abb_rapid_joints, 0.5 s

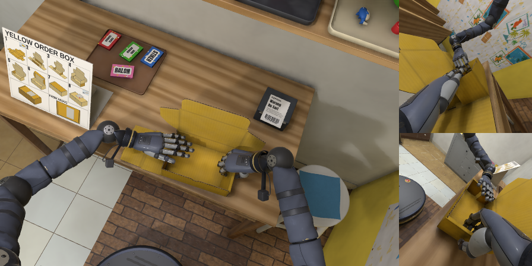R joints 57 35 -58 78 91 -78 -63, 549 -148 847, 1 -5 -100, -9 99 -5, 24, tips 16 31 123, 21 69 125, 4 71 125, -13 68 122, -27 68 109. L joints 31 35 -44 80 116 -51 -74, 524 76 807, 5 -57 -82, -26 78 -56, 28, tips 51 -105 75, 27 -144 97, 5 -153 102, -17 -145 98, -40 -123 85. Torso joints 676. Base. Camera 223 -83 1812, 40 9 -91, 38 -92 8
T_ROB_R: MoveAbsJ [56.7,35.2,-58.4,78.5,91.3,-77.6,-62.6], vmax, fine, tool0;
T_ROB_R: g_MoveTo 23.9;
T_ROB_R: Set_thumb [16.1,31.0,123.3];
T_ROB_R: Set_index [20.9,69.3,124.9];
T_ROB_R: Set_middle [4.3,70.7,124.8];
T_ROB_R: Set_ring [-12.6,68.1,121.7];
T_ROB_R: Set_little [-27.5,67.9,108.9];
T_ROB_L: MoveAbsJ [30.9,34.9,-43.8,80.3,116.0,-51.0,-74.2], vmax, fine, tool0;
T_ROB_L: g_MoveTo 27.9;
T_ROB_L: Set_thumb [51.4,-105.4,74.5];
T_ROB_L: Set_index [26.9,-143.6,96.6];
T_ROB_L: Set_middle [4.6,-153.0,102.0];
T_ROB_L: Set_ring [-17.4,-144.8,97.6];
T_ROB_L: Set_little [-39.7,-122.9,85.1];
Set_torso [675.7];
Set_base [0.0,0.0,0.0];

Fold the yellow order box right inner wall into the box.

T_ROB_R: MoveAbsJ [56.7,34.9,-58.4,77.1,91.4,-77.8,-63.4], vmax, fine, tool0;
T_ROB_R: g_MoveTo 22.2;
T_ROB_R: Set_thumb [15.9,31.1,123.3];
T_ROB_R: Set_index [20.9,67.0,124.7];
T_ROB_R: Set_middle [4.3,70.1,124.8];
T_ROB_R: Set_ring [-12.6,67.9,121.7];
T_ROB_R: Set_little [-27.5,67.7,108.9];
T_ROB_L: MoveAbsJ [31.4,34.0,-44.7,77.4,115.8,-51.9,-73.4], vmax, fine, tool0;
T_ROB_L: g_MoveTo 28.4;
T_ROB_L: Set_thumb [51.5,-104.6,76.2];
T_ROB_L: Set_index [27.0,-143.9,96.6];
T_ROB_L: Set_middle [4.7,-153.1,101.9];
T_ROB_L: Set_ring [-17.4,-144.6,97.7];
T_ROB_L: Set_little [-42.3,-115.2,92.7];
Set_torso [674.8];
